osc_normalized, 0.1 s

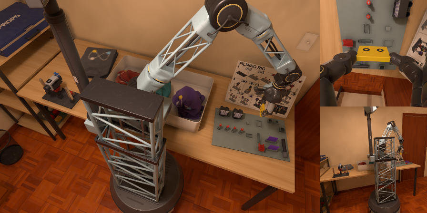R 344 -596 273, 3 -1 -100, 99 13 3, 54, tips 0 -40 175, 30 103 173, 0 37 178, -30 99 175. Base. Camera -507 -310 1181, 57 22 -79, 36 -93 0

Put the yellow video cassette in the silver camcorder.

[0.048, 0.237, -0.002, 0.008, -0.009, -0.015, 0.48, 0.000, 0.000, 0.000, 0.000, 0.000, 0.000, 0.000, 0.000, 0.000, 0.000, 0.000, 0.000, 0.000, 0.000, 0.000]
